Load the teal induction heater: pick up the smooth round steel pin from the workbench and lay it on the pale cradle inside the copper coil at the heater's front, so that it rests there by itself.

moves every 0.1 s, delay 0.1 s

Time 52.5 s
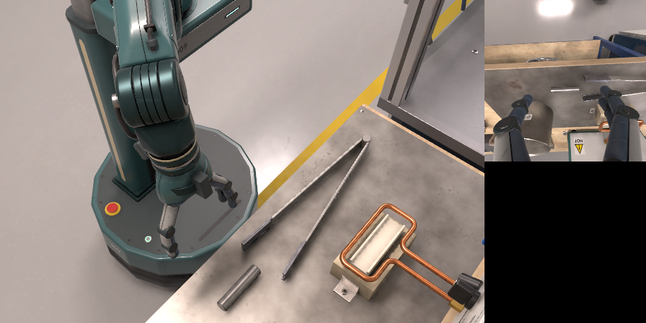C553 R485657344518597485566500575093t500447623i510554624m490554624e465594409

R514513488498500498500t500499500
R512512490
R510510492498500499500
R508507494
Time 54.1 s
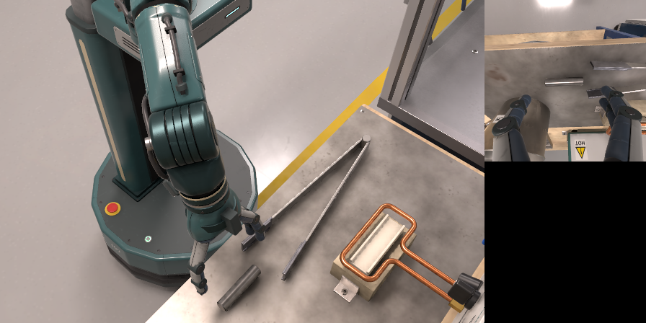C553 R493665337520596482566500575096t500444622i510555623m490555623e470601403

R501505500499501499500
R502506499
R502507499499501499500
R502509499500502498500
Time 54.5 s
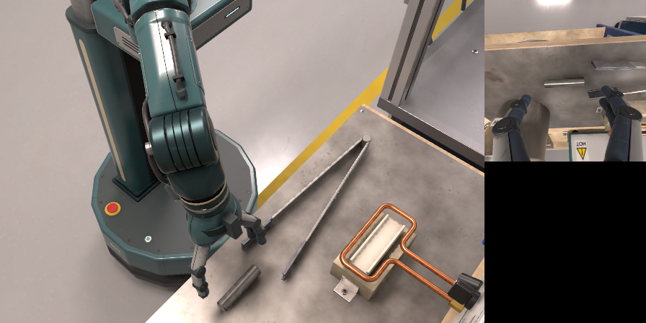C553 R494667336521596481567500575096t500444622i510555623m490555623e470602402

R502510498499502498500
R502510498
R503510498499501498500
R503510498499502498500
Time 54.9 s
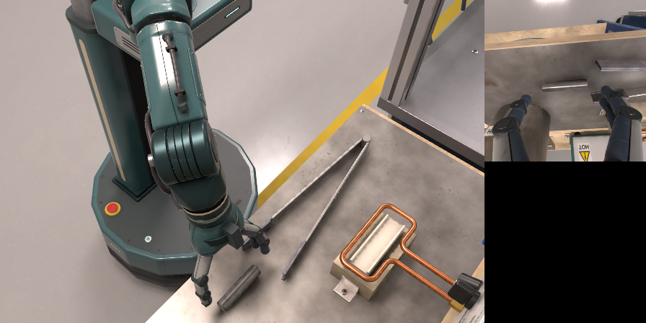C553 R495672335523595480568499573096t500444622i510555623m490555623e470603401

R502509498499502498500
R503509499
R502508500499501499500
R502506499499501499500
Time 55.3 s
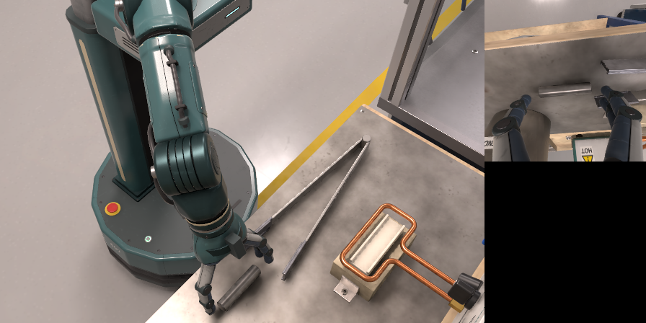C553 R496676333525594479570498572096t500444622i510555623m490555623e470605399

R501505499500501499500
R501504500500501499500
hold
hold
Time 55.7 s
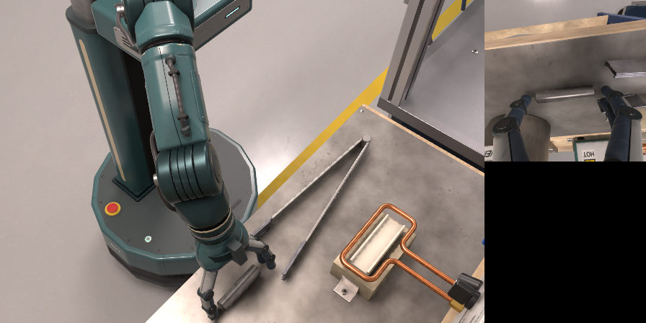C553 R497679333526594478571497571096t500444622i510555623m490555623e470606398

hold
R500499501t500502501i500498501m500498501
Rt500508502i500493502m500493502
Rt500502500i500498500m500498500
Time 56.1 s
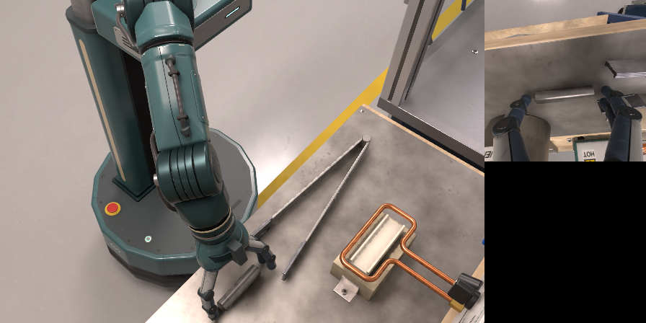C553 R497679333526594478571497571096t500445623i510555623m490555623e470606398

R499499501t500508501i500493501m500493501
Rt500514501i500489501m500489501
Rt500499500i500499500m500499500
R500499501t500502500i500497500m500497500
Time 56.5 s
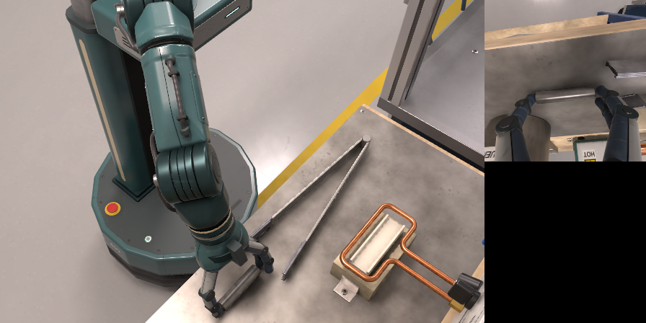C553 R497679332526594478571497571078t500454624i510547624m490547624e470606398

Rt500509499i500491500m500493500
Rt500518499i500485500m500487500
Rm500489500
Rt500517498i500481499m500489499
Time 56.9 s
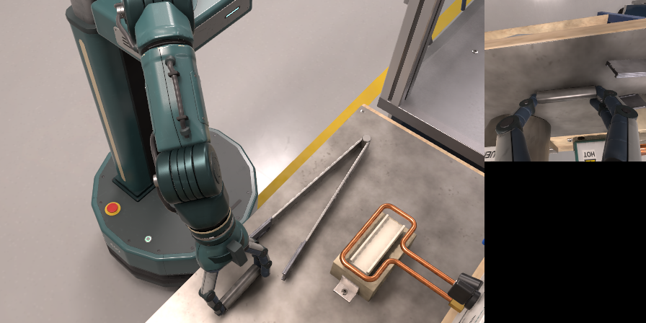C553 R497679332526594478571497571071t500457624i510546624m490539624e470607398

Ri500479499
Rt500511499i500483500m500497499
Rt500506499i500486500m500503500
Rt500503499i500488500m500506500
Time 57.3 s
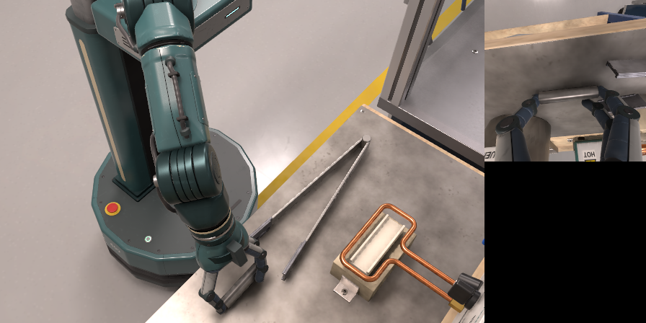C553 R497679332526594478571497571065t500459623i510548623m490530624e470607398

Rt500502500i500490500m500507500
Rt500502500i500492500m500506500
Ri500493500m500505500
Rt500504500i500493500
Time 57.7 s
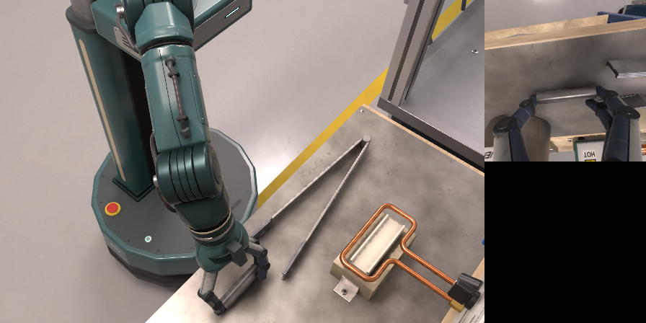C553 R497679332526594478571497571071t500456622i510546623m490536624e470607398

Rt500509500i500489500m500498500
Rt500515499i500485500m500493499
Rt500516499i500484500m500492499
Rt500517499i500482500m500492499
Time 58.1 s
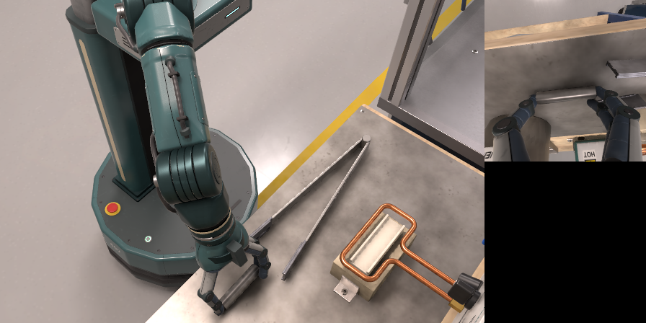C553 R497679332526594478571497571070t500456622i510545623m490536623e470607398

Ri500481500
hold
Ri500480499
hold
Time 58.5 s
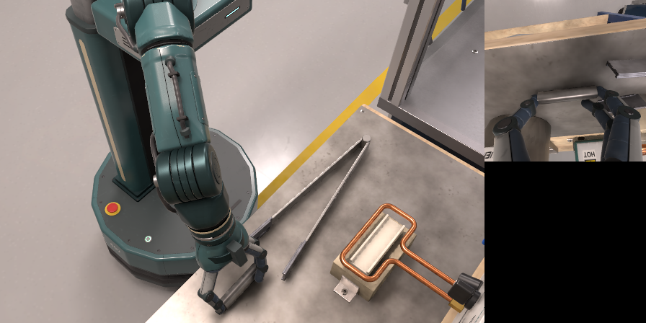C553 R497679332526594478571497571065t500458622i510547623m490529623e470607398

Rt500514499i500482499
Rt500513499i500483500m500501500
Rt500510500i500484501m500503501
R500496501t500508500i500485501m500504501
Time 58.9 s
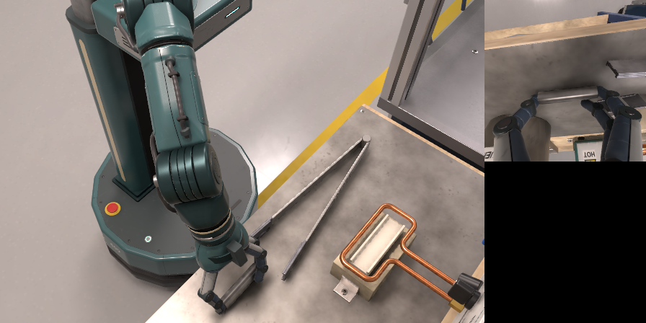C553 R497679332526594478571497571065t500459622i510547623m490528622e470607398

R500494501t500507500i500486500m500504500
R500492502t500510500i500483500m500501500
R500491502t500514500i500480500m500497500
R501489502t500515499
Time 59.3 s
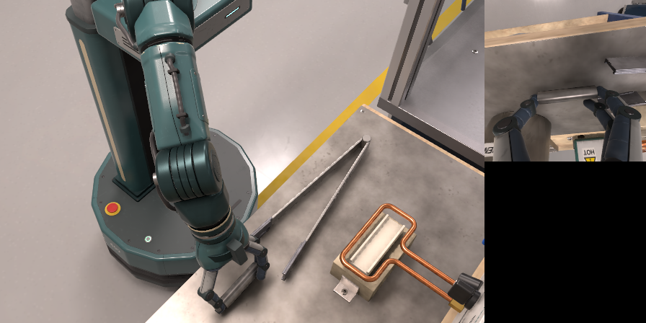C553 R497678332526594478571497571067t500458622i510547623m490532623e470606399

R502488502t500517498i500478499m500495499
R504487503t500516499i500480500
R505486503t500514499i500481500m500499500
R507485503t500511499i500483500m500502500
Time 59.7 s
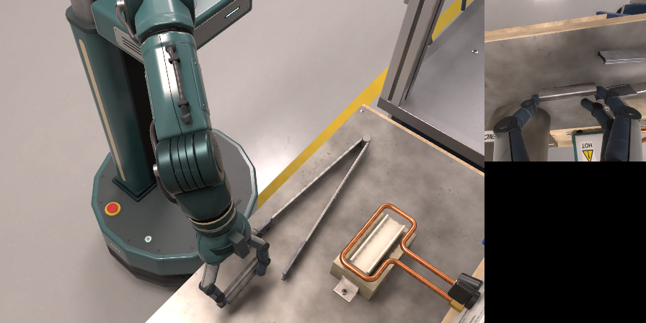C553 R498673333526594478571497571064t500459622i510547623m490528622e471605400

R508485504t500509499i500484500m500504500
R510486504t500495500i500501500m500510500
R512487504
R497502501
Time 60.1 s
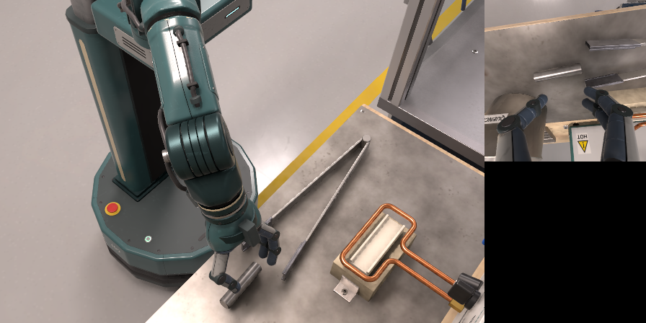C553 R502667334526594478571497571050t500467622i510533623m490531623e473603401

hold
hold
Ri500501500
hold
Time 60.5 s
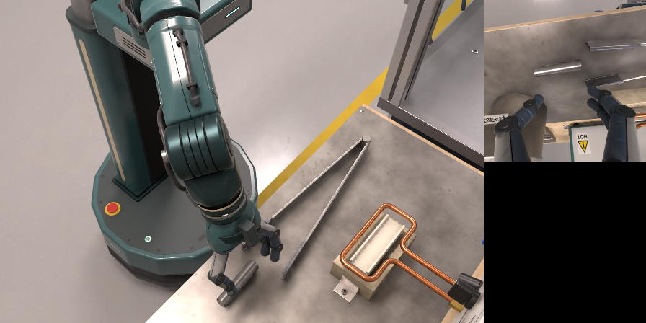C553 R501668333526594478571497571060t500462622i510537623m490537623e472603401

hold
Rt500499500
Rt500496501i500504501m500504501
Rt500488503i500512502m500508502
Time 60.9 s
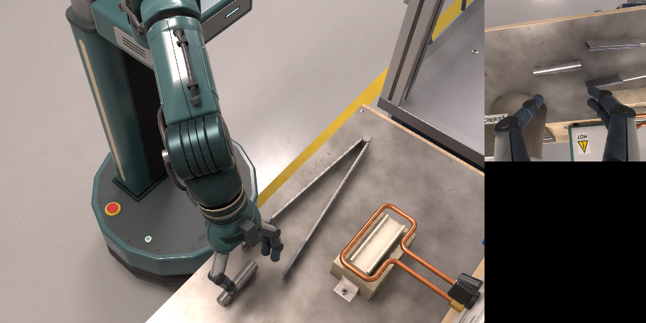C553 R501668333526594478571497571061t500462622i510537623m490538623e472603401

Rt500481502i500520501m500518502
Rt500480499i500519499m500518500
Rt500489499i500511499
Rt500494498i500507498m500509498
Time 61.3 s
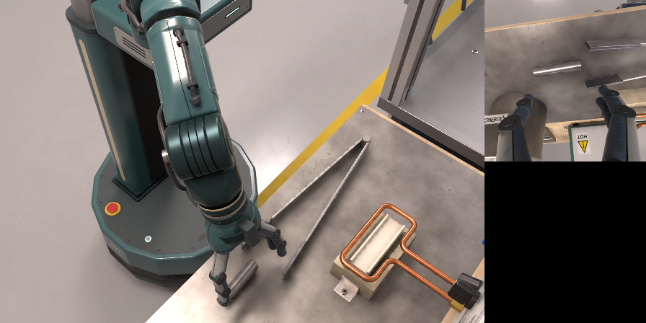C553 R501668333526594478571497571097t500443624i510556625m490554625e472603401

Rt500495499i500504499
Rt500497499
Rt500501500i500499500m500499500
R499500501500500501500t500505501i500496501m500496501
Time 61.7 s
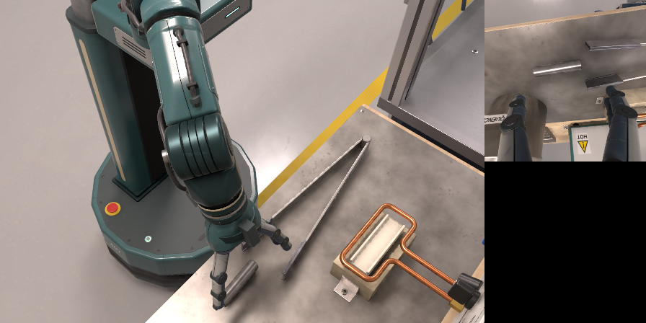C553 R501668333526594478571497571106t500436622i510562623m490562623e472603401

R498501501501499501500t500503500i500497500m500497500
R498502501501498502500t500502501i500498501m500498501
R497502501501498503500t500506502i500495502m500495502
R496503501502498503500t500502500i500500499m500500499
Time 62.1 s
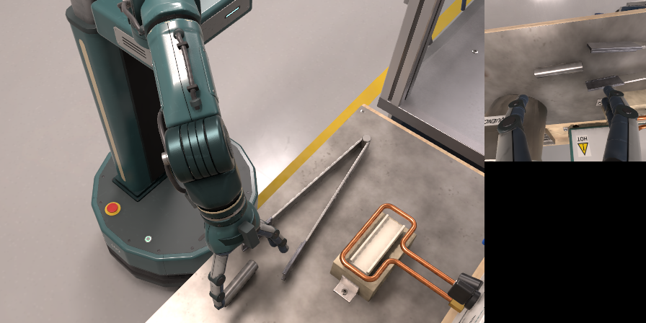C553 R500668333525595479570497572104t500440623i510559624m490559624e472604401

R496504502502498503500t500503500i500497500m500498500
R496505502502498504500t500498498i500501499m500501499
R496505503503497505500t500501498i500497499m500497499
R496506503503497505500t500502499
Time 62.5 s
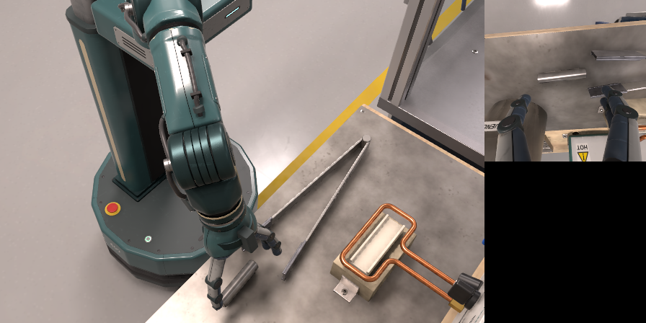C553 R499671334521596483568499574099t500443624i510556624m490557624e473606399

R496508502503497505500t500501500i500501500m500501500
R497508502503497504500t500507501i500496501m500496501
R497508503502497504500t500501500i500499500m500499500
R498509503501498503500t500504501i500496501m500496501
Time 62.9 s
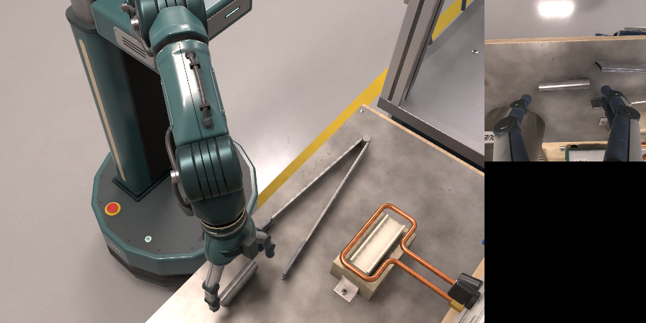C553 R497674334514598488564500577095t500446623i510555624m490555624e475610396

R498509502t500508501i500492501m500492501
R499508502t500498499i500501499m500501499
R499507502
R499505501
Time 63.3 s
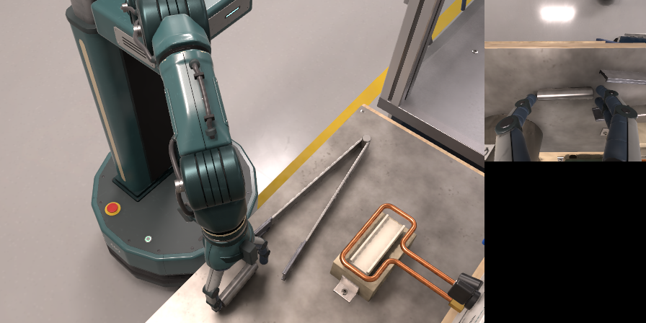C553 R496678335512599490563500578083t500451624i510549624m490549624e475612396

R499504501
hold
hold
R500500501500500500500
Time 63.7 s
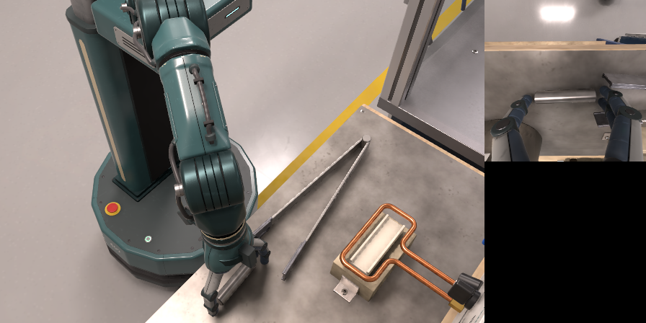C553 R496680335512599490563500578093t500446622i510553623m490553623e475612396

hold
hold
hold
Ri500501501
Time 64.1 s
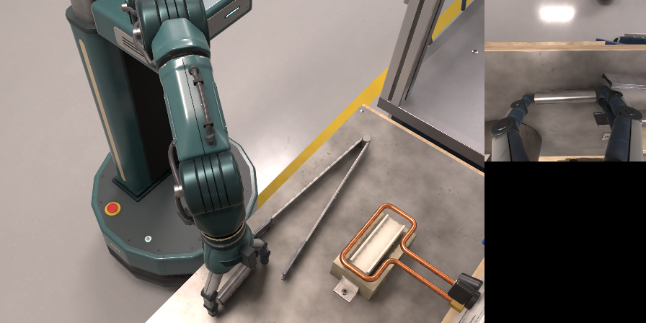C553 R496680335512599490563500578093t500446622i510553623m490553623e475613395

hold
hold
hold
R500499501501500502500
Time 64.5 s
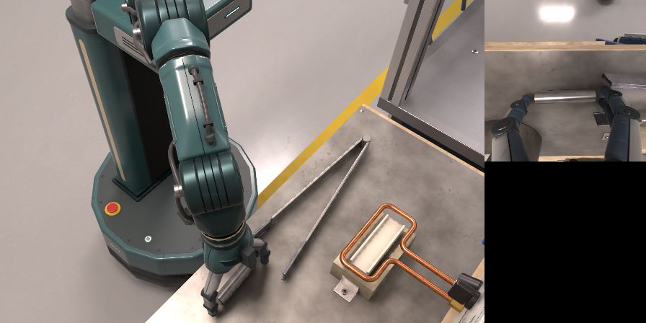C553 R496680335512599490563500578094t500445622i510554624m490553623e475613395

R500499502503500504500t500503500i500497500m500497500
R499498502503500505500t500504501i500499500m500497501
R499497502502500504500t500508501i500495501m500494501
R499498502501500502500t500501500i500498499m500499500
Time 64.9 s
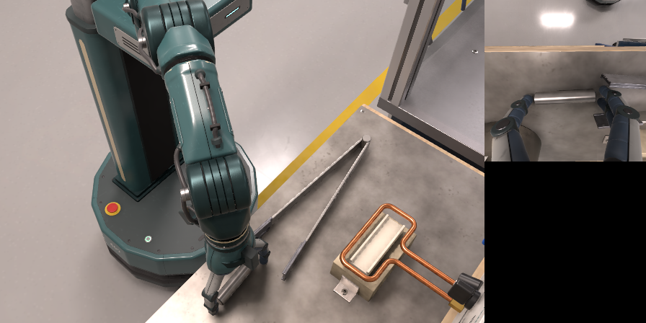C553 R496680335508600494563500578090t500448622i510553624m490552623e477616394

R498499502t500501500i500498500m500498500
Rt500507501i500495501m500494501
Rt500498500i500501500m500501500
Ri500501499
